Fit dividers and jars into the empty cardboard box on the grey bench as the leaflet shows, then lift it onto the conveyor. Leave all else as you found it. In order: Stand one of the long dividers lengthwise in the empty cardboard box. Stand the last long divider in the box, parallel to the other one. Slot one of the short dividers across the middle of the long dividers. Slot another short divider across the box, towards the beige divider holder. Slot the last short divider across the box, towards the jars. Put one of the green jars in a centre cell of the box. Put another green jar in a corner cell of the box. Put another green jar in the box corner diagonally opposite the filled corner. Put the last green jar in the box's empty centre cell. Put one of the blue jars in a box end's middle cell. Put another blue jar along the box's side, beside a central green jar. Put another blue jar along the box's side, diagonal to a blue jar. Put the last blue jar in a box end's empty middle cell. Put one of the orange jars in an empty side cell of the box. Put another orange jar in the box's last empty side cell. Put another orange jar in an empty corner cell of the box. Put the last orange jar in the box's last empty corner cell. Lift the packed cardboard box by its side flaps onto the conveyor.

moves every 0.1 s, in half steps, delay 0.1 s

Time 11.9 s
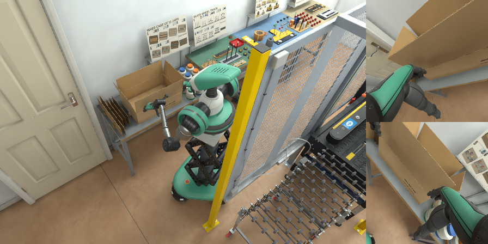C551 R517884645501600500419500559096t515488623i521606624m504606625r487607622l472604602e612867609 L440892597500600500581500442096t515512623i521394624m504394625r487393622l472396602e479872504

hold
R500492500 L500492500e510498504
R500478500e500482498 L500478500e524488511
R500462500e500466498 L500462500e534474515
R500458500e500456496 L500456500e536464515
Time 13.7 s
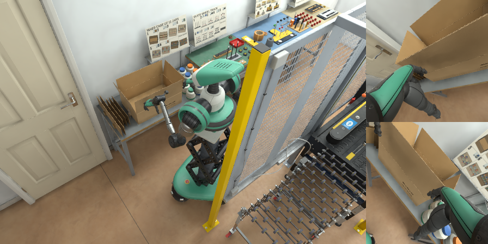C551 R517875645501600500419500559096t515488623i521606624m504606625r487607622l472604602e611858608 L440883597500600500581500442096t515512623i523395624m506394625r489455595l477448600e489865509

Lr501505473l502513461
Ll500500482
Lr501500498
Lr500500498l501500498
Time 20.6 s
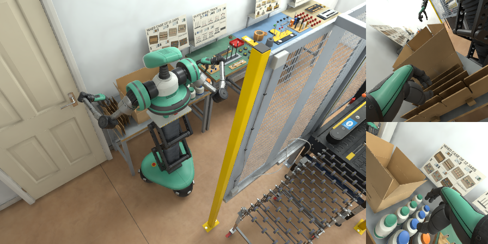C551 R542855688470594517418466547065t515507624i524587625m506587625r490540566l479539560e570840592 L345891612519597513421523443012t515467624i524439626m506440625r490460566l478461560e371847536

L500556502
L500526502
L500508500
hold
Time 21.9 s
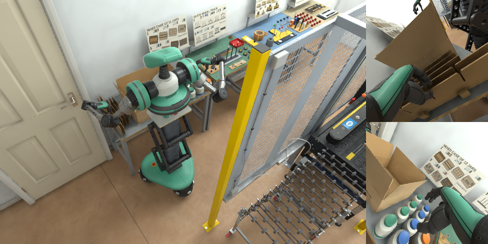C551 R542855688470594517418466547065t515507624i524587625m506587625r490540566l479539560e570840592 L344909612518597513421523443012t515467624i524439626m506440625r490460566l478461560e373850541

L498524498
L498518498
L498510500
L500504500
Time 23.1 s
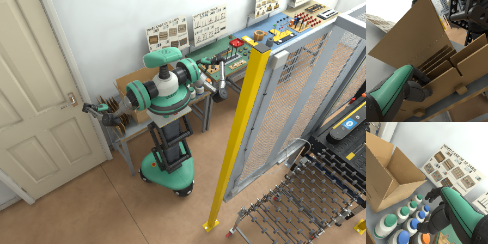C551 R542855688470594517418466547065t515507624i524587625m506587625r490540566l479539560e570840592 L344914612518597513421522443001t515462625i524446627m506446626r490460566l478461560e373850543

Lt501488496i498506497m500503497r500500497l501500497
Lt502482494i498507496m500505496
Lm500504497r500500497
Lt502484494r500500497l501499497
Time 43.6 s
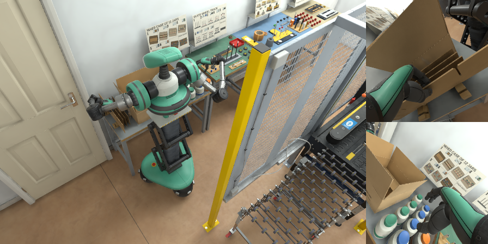C551 R542855688470594517418466547065t515507624i524587625m506587625r490540566l479539560e570840592 L350904617500600500419500441000t515460624i523447626m506446625r490457556l478459551e355819536

L498386500
L496376498500498498500
L496372496498496498500
L494370498498494500500
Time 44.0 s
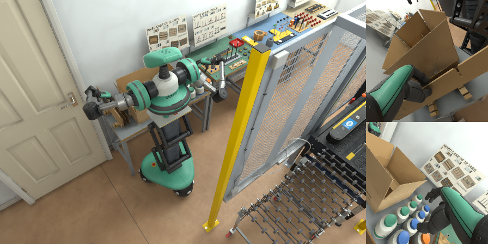C551 R542855688470594517418466547065t515507624i524587625m506587625r490540566l479539560e570840592 L350879616500600500420500440000t515460624i523447626m506446625r490457556l478459551e353809529

L494370498500492500500
L494370498500490498500
L500372500498490498500
L510374510498486500500
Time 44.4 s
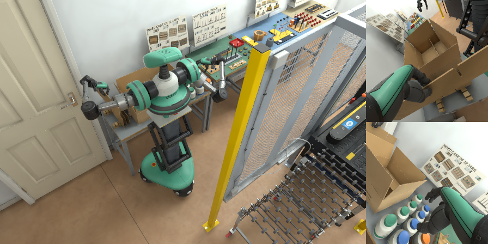C551 R542855688470594517418466547065t515507624i524587625m506587625r490540566l479539560e570840592 L349849616500600500425500434000t515460624i523447626m506446625r490457556l478459551e354803524

L533390531500476500500
L557412551500468500500e494482516
L580448570500462500500e491488530
L592478580500460500500e489498542
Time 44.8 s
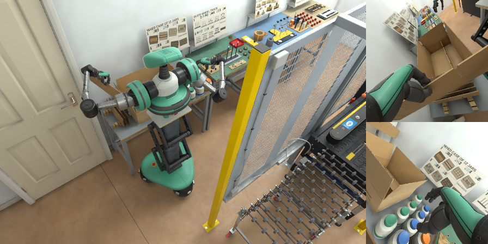C551 R542855688470594518418466547065t515507624i524587625m506587625r490540566l479539560e570840592 L362833627499600500443499418000t515460624i523447626m506446625r490457556l478459551e353799527

L598498585500458498500e489506558
L598508587500458498500e488506572
L598510587502458500500e490504580
L600512585502458500500e496504596
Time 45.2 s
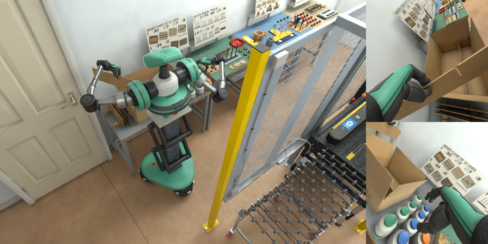C551 R542855688470594517418466547065t515507624i524587625m506587625r490540566l479539560e570840592 L380834643500600499466499406000t515460624i523447626m506446625r490457556l478459551e350800541

L600510585502458500500e503502610
L600512587502458500500
L598512587502458502500
L598510587500458502500
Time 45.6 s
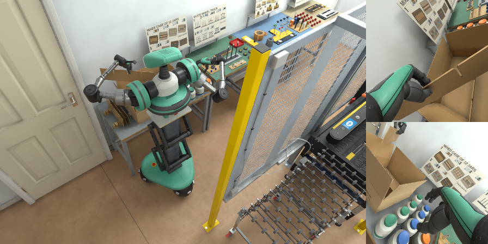C551 R542855688470594518418466547065t515507624i524587625m506587625r490540566l479539560e570840592 L400836661500600499495499400000t515460624i523447626m506446625r490457556l478459551e353801566

L596510584500460502500
L592510580502462500500e567494624
L576510564502468500500e562492596
L555508545502476502500
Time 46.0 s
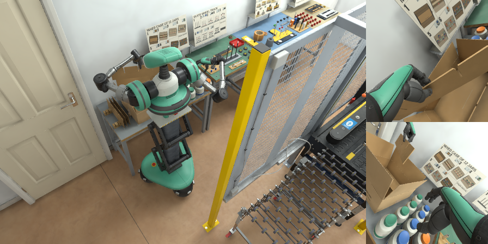C551 R542855688470594517418466547065t515507624i524587625m506587625r490540566l479539560e570840592 L420838678500600499523499403000t515460624i523447626m506446625r490457556l478459551e365799591

L527506523
L508502508502496500500
hold
hold
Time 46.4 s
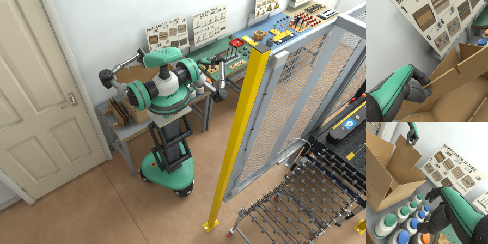C551 R542855688470594517418466547065t515507624i524587625m506587625r490540566l479539560e570840592 L422839680500600500527500404000t515460624i523447626m506446625r490457556l478459551e369799595

hold
hold
hold
L500500500
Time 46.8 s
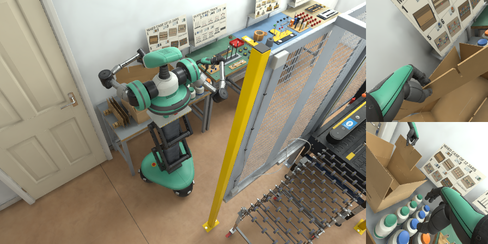C551 R542855688470594517418466547065t515507624i524587625m506587625r490540566l479539560e570840592 L422839680500600500526500404000t515460624i523447626m506446625r490457556l478459551e369799595

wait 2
L510526500504498502500
L522556503510494506500
L528588505514494506500
L526610505514494506500e518550510
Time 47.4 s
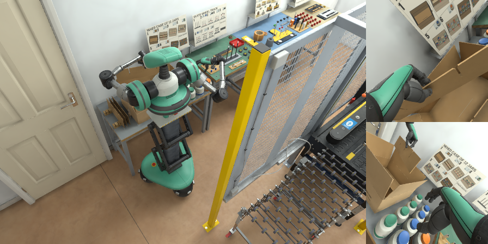C551 R542855688470594517418466547065t515507624i524587625m506587625r490540566l479539560e570840592 L425849681497600506529507405000t515460624i523447626m506446625r490457556l478459551e370805597

L514624502508494504500e516554504
L506628500e516556500
L500628498502496500500e518562496
L500628498500496500500e522560499
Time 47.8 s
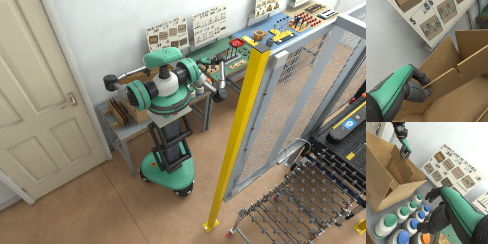C551 R542855688470594517418466547065t515507624i524587625m506587625r490540566l479539560e570840592 L427872682495599509532510406000t515460624i523447626m506446625r490457556l478459551e374816597

L500616500500494500500e526554499
L500604500502494500500e526548499
L500594500502494500500e528544499
L500592500500492500500e530544499
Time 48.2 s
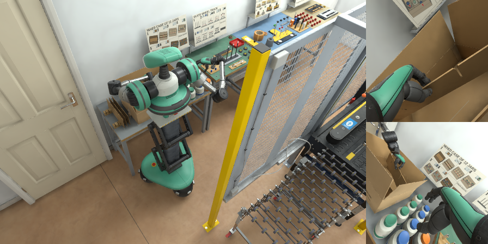C551 R542855688470594517418466547065t515507624i524587625m506587625r490540566l479539560e570840592 L427896681494599509535511407000t515460624i523447626m506446625r490457556l478459551e380827597

L500578502500492500500e530538501
L500562500e524530499
L498534500502498500500
hold
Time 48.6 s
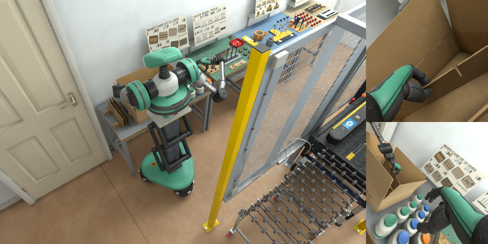C551 R542855688470594517418466547065t515507624i524587625m506587625r490540566l479539560e570840592 L427911682494599509539511409000t515460624i523447626m506446625r490457556l478459551e385833597

hold
hold
hold
L500502502500494500500
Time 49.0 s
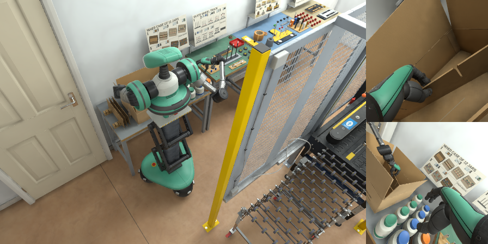C551 R542855688470594517418466547065t515507624i524587625m506587625r490540566l479539560e570840592 L427912682494599509539511409000t515460624i523447626m506446625r490457556l478459551e385833597

L500504502502488500500
L500504502502484500500
L498504502502484502500
L498506502502484502500
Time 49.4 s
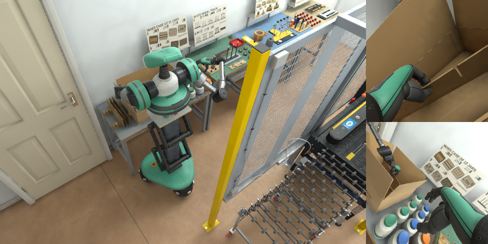C551 R542855688470594517418466547065t515507624i524587625m506587625r490540566l479539560e570840592 L426913682493599510548512413000t515460624i523447626m506446625r490457556l478459551e388835598

L500506502504486500500
L498504502504486500500
L500504502502486502500
L500504502
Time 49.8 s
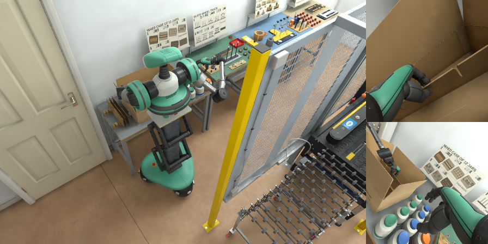C551 R542855688470594517418466547065t515507624i524587625m506587625r490540566l479539560e570840592 L426914683491599511557514419000t515460624i523447626m506446625r490457556l478459551e391837598

hold
L500506500
L500508500
L500506500
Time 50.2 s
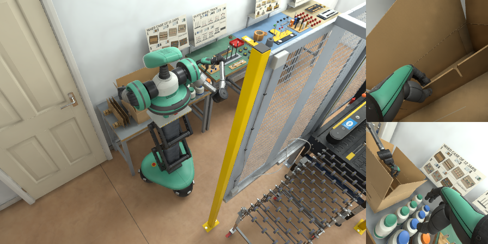C551 R542855688470594517418466547065t515507624i524587625m506587625r490540566l479539560e570840592 L426915683490599511558514420000t515460624i523447626m506446625r490457556l478459551e392838599

hold
hold
L500498500
L500494500
L500494502498498498500
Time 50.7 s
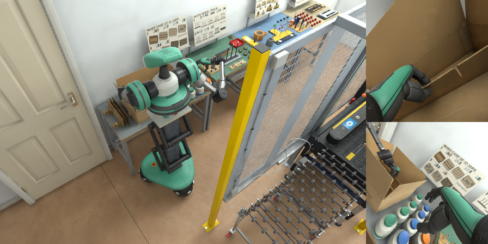C551 R542855688470594517418466547065t515507624i524587625m506587625r490540566l479539560e570840592 L426914683490599511558514420000t515460624i523447626m506446625r490457556l478459551e392838599

L502496502496498496500
L502498500496498498500
L502502500e502494506
L500506500
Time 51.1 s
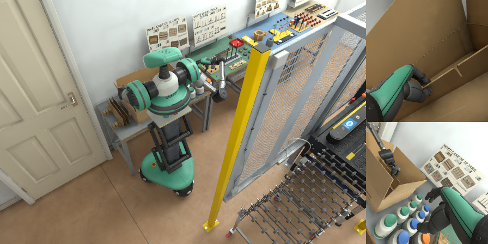C551 R542855688470594517418466547065t515507624i524587625m506587625r490540566l479539560e570840592 L427914683492599509559512420000t515460624i523447626m506446625r490457556l478459551e393837599

L500508500
hold
hold
L500504500t501491497i499506497m500505497
Lt500497499i500502499m500502499
